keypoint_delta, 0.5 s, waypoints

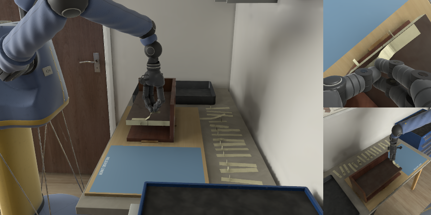R -34 470 1289, 1 100 0, -69 1 72, 0, tips 0 -5 175, 15 5 177, -15 3 176. Base. Camera 649, 0 34 94, 100 0 0

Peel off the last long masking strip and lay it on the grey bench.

R482469501500500499500500500t500520489i500484492m500486492 B500500500
